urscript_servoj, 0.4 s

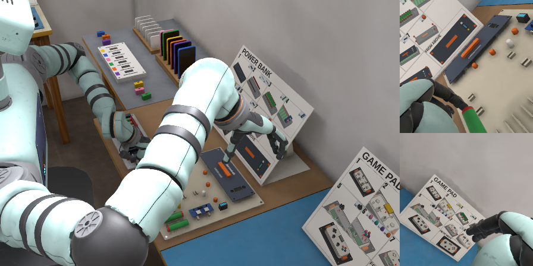R joints 112 80 -77 110 -120 95 -151, 477 -222 489, 0 0 -100, 100 0 0, 81, tips 13 -10 103, 18 89 104, 3 89 105. L joints 29 66 -67 132 36 -91 122, 345 247 66, 0 0 -100, -98 -21 0, 41, tips 13 -3 105, 13 -75 106, 5 -37 54. Torso joints 314. Base. Camera 218 -818 1064, 20 75 -63, 97 -24 2
servoj([1.9485, 1.3936, -1.3392, 1.9245, -2.0880, 1.6550, -2.6428]) # right
rq_move(0) # right
set_thumb([0.013, -0.010, 0.103]) # right
set_index([0.018, 0.089, 0.104]) # right
set_middle([0.003, 0.089, 0.105]) # right
servoj([0.5100, 1.1587, -1.1703, 2.3013, 0.6244, -1.5904, 2.1231]) # left
rq_move(127) # left
set_thumb([0.013, -0.003, 0.105]) # left
set_index([0.013, -0.075, 0.106]) # left
set_middle([0.005, -0.037, 0.054]) # left
set_torso([0.314])
set_base([0.000, 0.000, 0.0000])

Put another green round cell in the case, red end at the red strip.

servoj([1.9469, 1.3921, -1.3403, 1.9239, -2.0894, 1.6537, -2.6417]) # right
servoj([0.3864, 1.5268, -1.1660, 2.2645, 0.4065, -1.0777, 2.0277]) # left
rq_move(173) # left
set_thumb([0.014, -0.016, 0.104]) # left
set_index([0.014, -0.062, 0.106]) # left
set_base([0.000, 0.000, -0.0001])
